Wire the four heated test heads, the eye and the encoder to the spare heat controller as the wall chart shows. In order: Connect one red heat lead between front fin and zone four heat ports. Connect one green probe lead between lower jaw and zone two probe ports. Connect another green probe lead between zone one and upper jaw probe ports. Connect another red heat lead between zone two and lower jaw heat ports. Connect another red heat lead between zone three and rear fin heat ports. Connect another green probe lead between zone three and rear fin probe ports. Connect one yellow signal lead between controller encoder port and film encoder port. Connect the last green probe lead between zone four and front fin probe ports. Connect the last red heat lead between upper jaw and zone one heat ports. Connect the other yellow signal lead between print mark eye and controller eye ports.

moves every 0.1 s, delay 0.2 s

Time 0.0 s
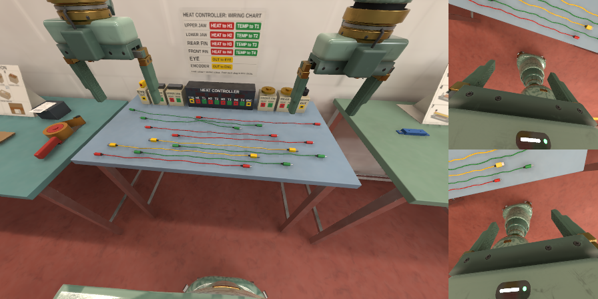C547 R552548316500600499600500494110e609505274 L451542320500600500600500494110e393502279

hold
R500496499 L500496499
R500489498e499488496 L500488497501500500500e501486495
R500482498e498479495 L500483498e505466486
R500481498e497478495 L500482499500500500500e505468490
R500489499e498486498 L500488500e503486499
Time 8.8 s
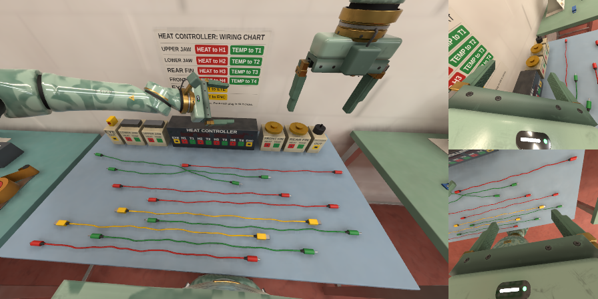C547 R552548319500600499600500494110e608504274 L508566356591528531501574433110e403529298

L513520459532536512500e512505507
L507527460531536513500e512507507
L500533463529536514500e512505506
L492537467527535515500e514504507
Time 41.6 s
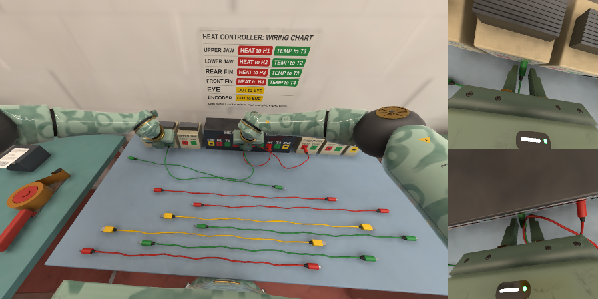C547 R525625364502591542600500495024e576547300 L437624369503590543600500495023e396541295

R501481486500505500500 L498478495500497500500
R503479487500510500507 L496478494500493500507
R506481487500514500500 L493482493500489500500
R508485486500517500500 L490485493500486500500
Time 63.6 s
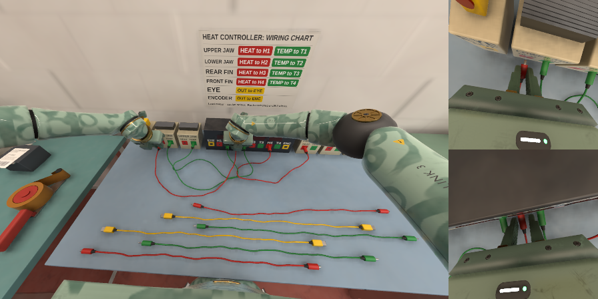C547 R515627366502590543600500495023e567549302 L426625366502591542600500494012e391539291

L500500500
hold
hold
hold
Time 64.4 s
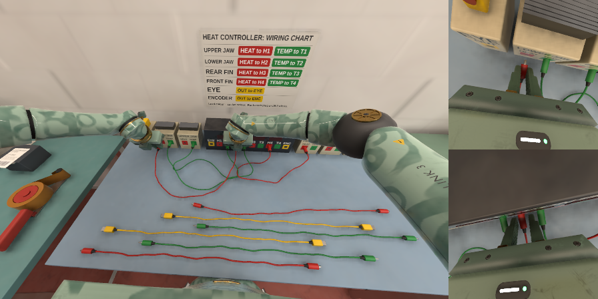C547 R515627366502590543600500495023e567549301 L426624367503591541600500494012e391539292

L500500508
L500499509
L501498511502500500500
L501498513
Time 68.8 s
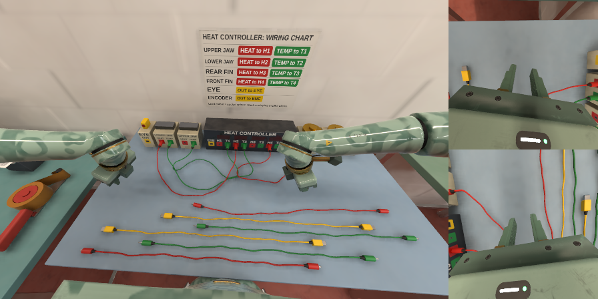C547 R570619311542591501502500400030e608538286 L408617318460591513529500596030e376535275

L499502498
hold
hold
B500498500
B499492500
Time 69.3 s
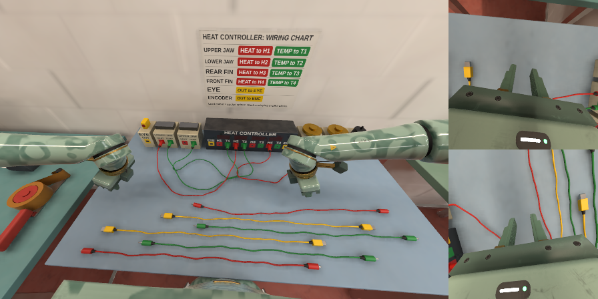C547 R572621309542591498496500400030e610539285 L408619316459591510524500597030e376536275

R501500499 B498484500
B496475501
B495466501
B495459500
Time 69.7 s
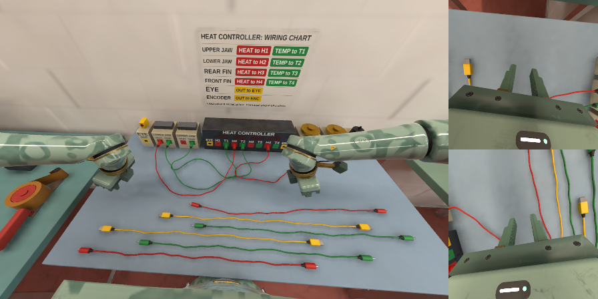C547 R572621309542591498496500400030e612539285 L408619316459591510524500597030e378536274

B494453500
B493449501
B493446501
B493444501
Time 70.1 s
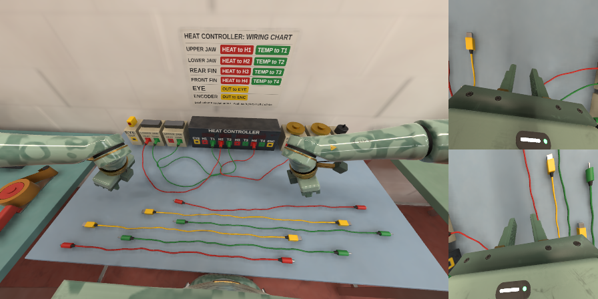C547 R572621309542591498496500400030e612539285 L408619316459591510524500597030e379536274

B493444501
B493446501
B493449500
B493454500
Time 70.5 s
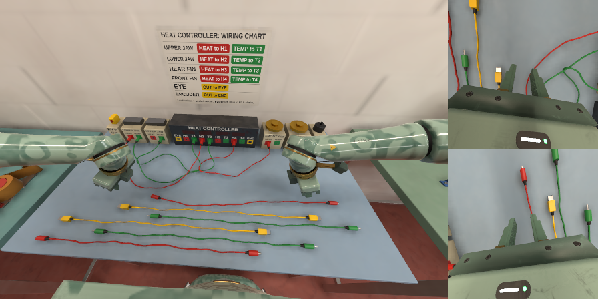C547 R572621309542591498496500400030e609539285 L408619316459591510524500597030e376536275

B495460501
B496467501
B497475500
B498484500
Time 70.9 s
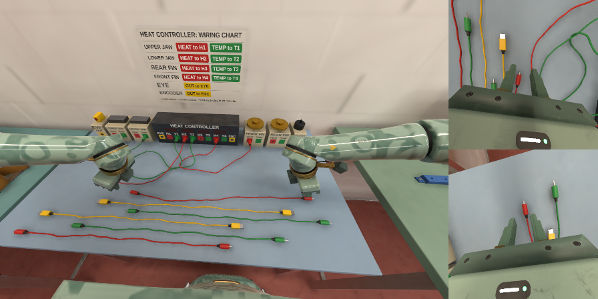C547 R572621309542591499496500400030e611539285 L408619316459591511524500597030e377536275

B499492500
hold
hold
hold
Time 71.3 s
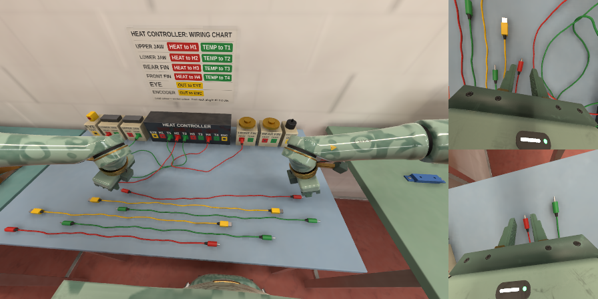C547 R572621309542591499496500400030e609539285 L408619316459591511524500597030e376536275

hold
R496508500500500500497 L497509499500500500497
R491516500500500500497 L494518498
R491520500 L494523498
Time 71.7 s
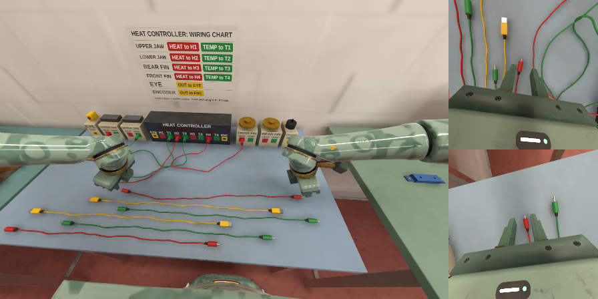C547 R572621309542591499496500400030e609540286 L408619316459591511524500597030e376537275

R494521500 L497523498
R498521499 L500521499
R500519500 L500518499
R500512500 L500512499
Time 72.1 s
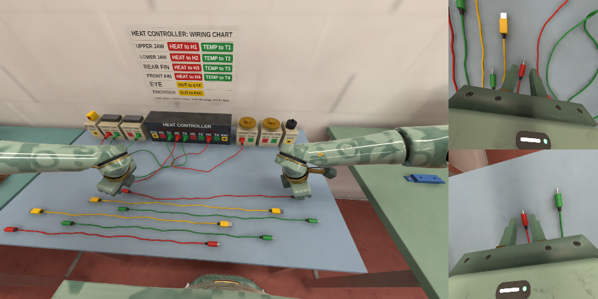C547 R569630309542591498496500400027e605546288 L406629315459590510524500597027e377542277

R500506499 L500506500
hold
hold
R500499500500501500473 L500500499500500500473
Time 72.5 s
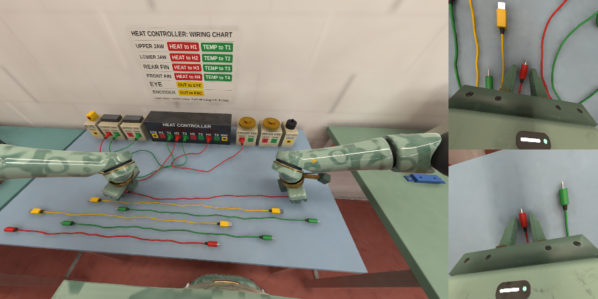C547 R569635309542591498496500400027e605549288 L406634315459590510524500597027e378543278

hold
R500500500500500500500
hold
hold
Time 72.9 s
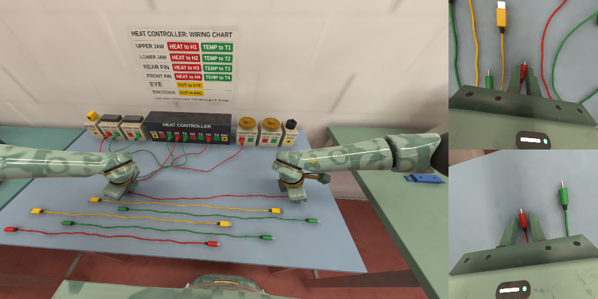C547 R569635309542591498495500400027e605549288 L406634315459590510524500597013e378543278

hold
hold
hold
R500498500 L501497500
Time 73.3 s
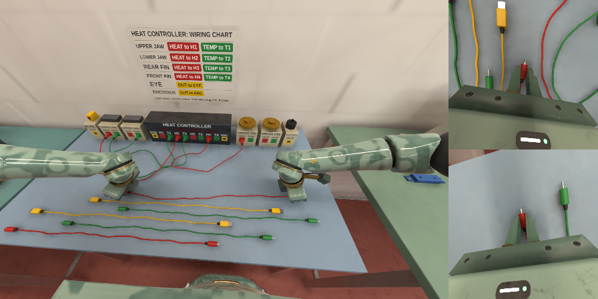C547 R569635309542591498495500400012e605549288 L406634315459590511524500597013e378543278

R499489501500496500500 L502488502500503500500
R499479503500492500500 L505477505500506500500
R498474507500487500500 L510472510500511500500
R496475511500483500500 L516473514500515500500
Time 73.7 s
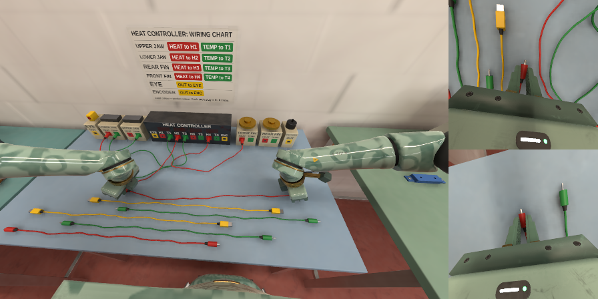C547 R569630310542591501501500400012e605545288 L407629316460591512529500596013e377541277

R494478516500482500500 L520477518500517500500
R493481519500481500500 L523480521500517500500
R492483522500481499500 L525484522500517500500
R492485524500481499500 L526487523500517500500
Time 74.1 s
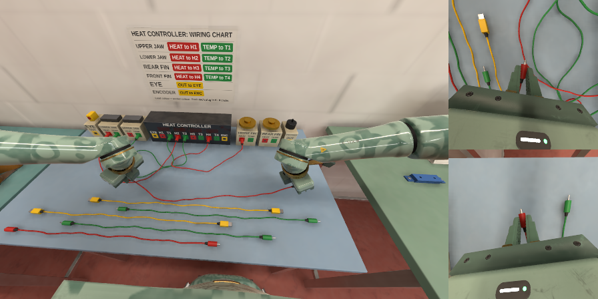C547 R566621316540591512528500404012e605537289 L415619324464591521550500586013e380536279

R491488525500481500500 L526490524501517500500
R490491525500481501500 L527492524501517500500
R490493526501481500500 L528494523500517500500
R490495526501481500500 L528495524500517500500
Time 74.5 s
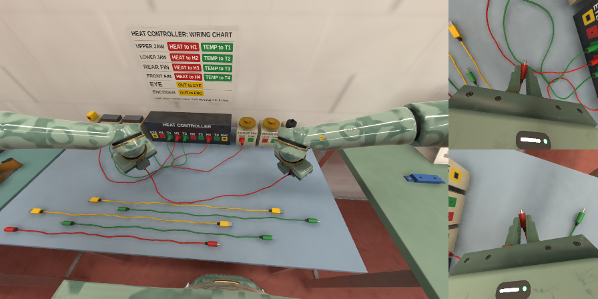C547 R562616328535591523556500417012e602533290 L427614335471590531573500569013e386533286

R490497527500481500500 L527497524500517499500
R490498527500481500500 L527499524500518499500
R490501526501481500500 L527500524501517500500
R490503526501481500500 L527502524501517500500
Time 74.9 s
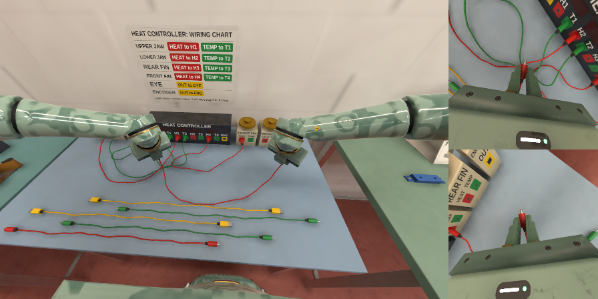C547 R558615339528591531575499434012e600532291 L438613345479591536586500550013e393533292

R490504526500481500500 L527504524501517499500
R490505526500481501500 L526505524501517499500
R490508524501481501500 L525507523500517500500
R491511523501481500500 L525510523500517500500
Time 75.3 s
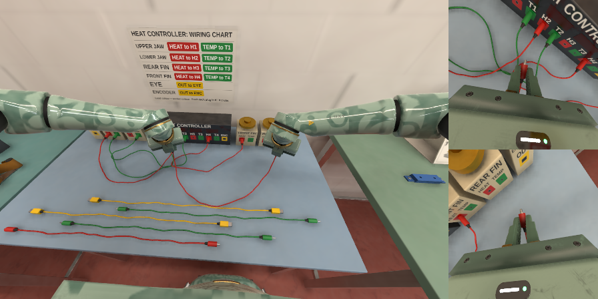C547 R553617352516591538592500461012e598534293 L451615357490591541597500524013e401535298

R492514522500481500500 L524513523501518500500
R493516520500482500500 L520516521501517499500
R495517516501485500500 L514519517500512499500
R497516511501490501500 L508518512500508500500
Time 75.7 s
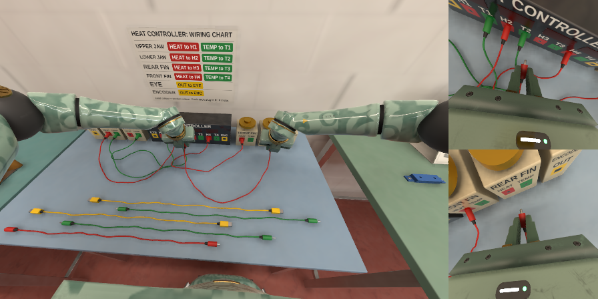C547 R550623360507591541599500485012e595540294 L459620366499591542600500501013e408540302

R499510505500495501500 L503511506501504500500
hold
hold
hold
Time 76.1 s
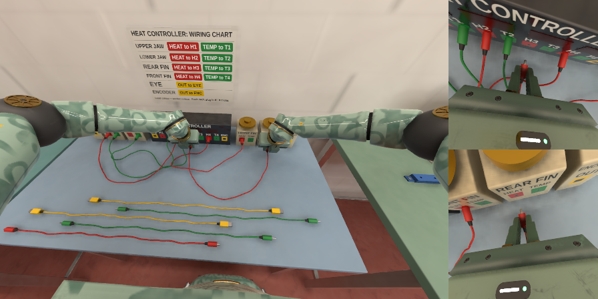C547 R550627363502591542600500494012e594543295 L462625369503590543600500494013e412544303

L500500500
hold
hold
hold
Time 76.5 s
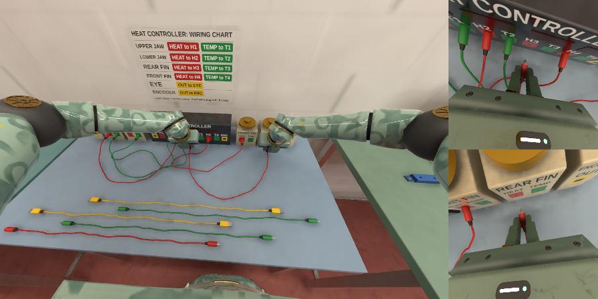C547 R550627363502591542600500494012e594543295 L462625369503590542600500494013e412544303

hold
R500498506 L500498507499501500500
R499497513 L501498514498502500500
R499498513 L501499515498501500500
R500499511501500500500 L501499512
R501499509 L501499509
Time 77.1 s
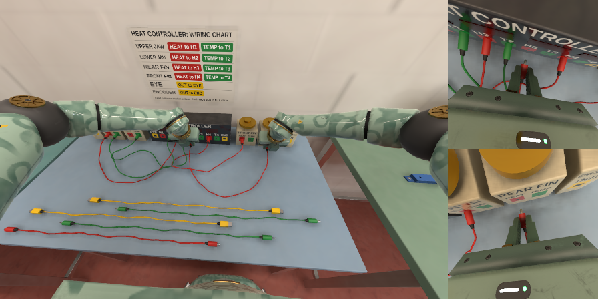C547 R549627367502591542600500494012e591544296 L462625374503592540600500493013e415545304

R500499507 L501499508501500500500
R500499507501500500500 L500499508
R501499509502501499500 L500501509501500500500
R501499511 L500501511502500500500
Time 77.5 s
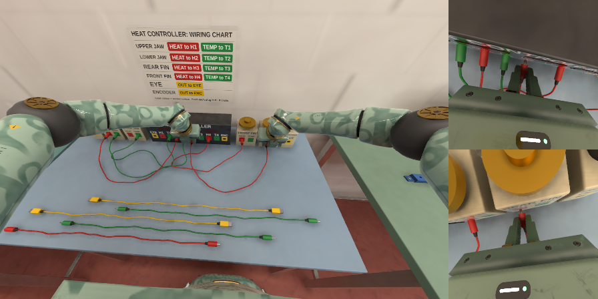C547 R550627371502591542600500494012e589545297 L462625378503591540600500493013e417546306

R502499513 L500501512
L500501511
L500501507
R501499502 L499501502501500500500
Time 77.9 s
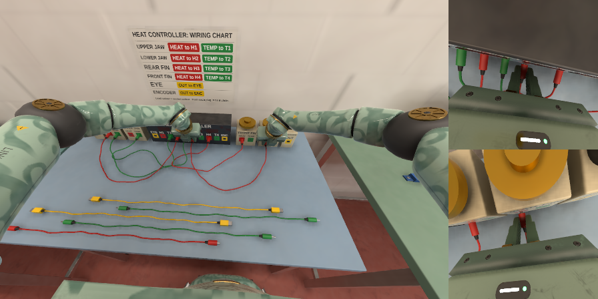C547 R550627373503591542600500494012e587546298 L463625380503591541600500493013e419547307

R501499498501500500500 L499500497500500500500
R501499497
R501499497 L499500497
hold
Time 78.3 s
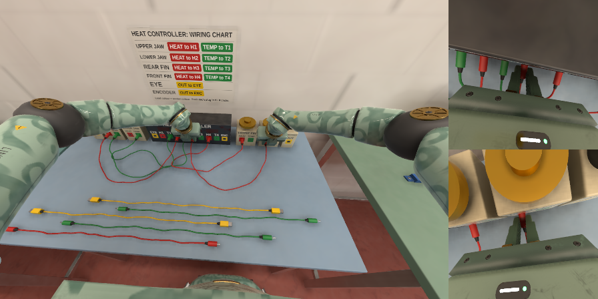C547 R550627372502590543600500494012e589545296 L462625379504591541600499492013e418546305

hold
R501499497499500500511 L499500497499500501510
hold
hold
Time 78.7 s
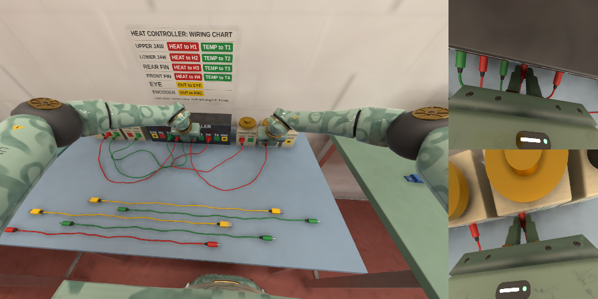C547 R550627371502590543600500494023e589545297 L462625378503591541600500492023e418546305

hold
R500495500 L500495500
R500487499 L500487499
R501479492500502500500 L498478493501498500500
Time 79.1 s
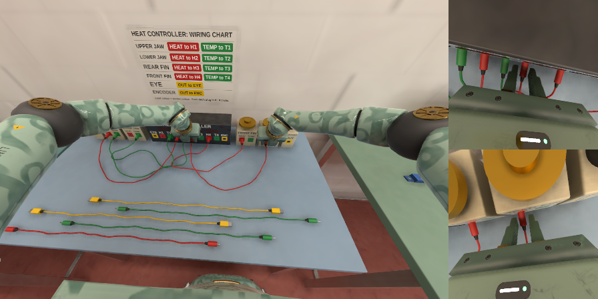C547 R550625371502591542600500494023e589545296 L462623378503591540600500492023e418545305

R503474483500506500500 L494473483501495500500
R505476475500510500507 L488474476500490500508
R508481470500515500500 L484480471499485500500
R510487467500518500500e513488493 L481487469499482500500
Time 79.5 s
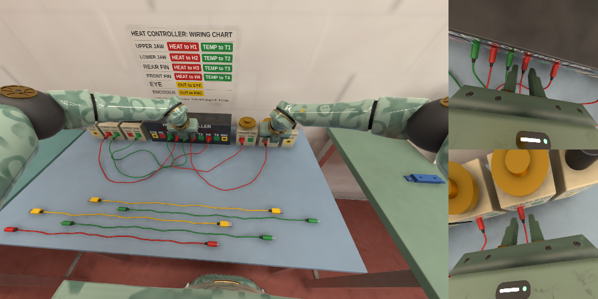C547 R551615364507590542599500483030e594537295 L458613371499591541600500503023e411537303

R511492466500519500500 L479491468500481500500
R511495465499519500500 L478494466500480500500
R511496464499519500500 L478496466500480500500
R511498464499519500500 L477498466499480500500
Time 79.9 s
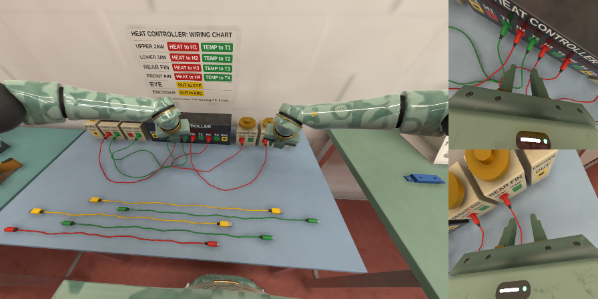C547 R556612349518590539590501457030e600532291 L450610357487591540595500531031e403532299

R512500464499520500500 L477500466499481500500
R512501464500520500500 L477501466499481500500
R512502464500519500500 L477502466499480501500
R512504463499519500500 L477503466500480501500
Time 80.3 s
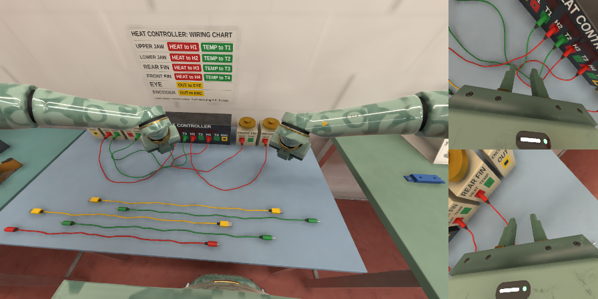C547 R561612334528590532574501433030e604530289 L440610342477591534583500556031e395530294

R512505464499520500500 L477504466500480500500
R512505464499520499500 L477505466499481500500
R511506464499519499500 L477506466499481501500
R511507464500519500500 L477507466500480501500
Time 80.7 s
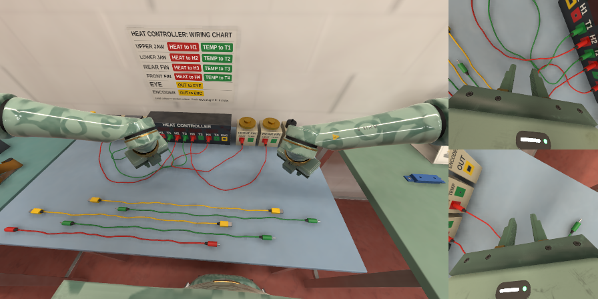C547 R566613319536590523553500415030e607530286 L430612328468591527563500577031e389530289

R512508464500519500500 L477507466500480500500
R511509464499519500500 L478508466499481500500
R510509464499519500500 L478510467499481501500
R510511465499519500500 L479511467500480501500
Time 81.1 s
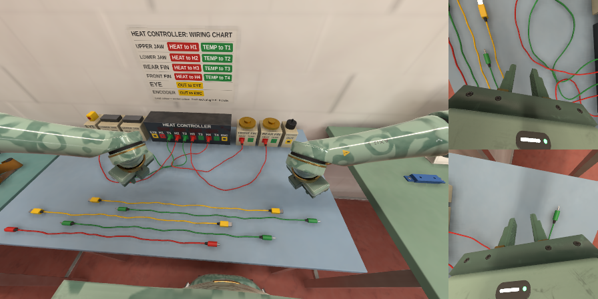C547 R570617304541591512527501404030e611533284 L421615314462591516539500592031e382533282

R510513466500519500500 L479512467500480500500
R509513470500517500500 L481513470500483500500
R506512476500514500500 L485513477500486500500
R504509484499510500500 L491510485499490501500
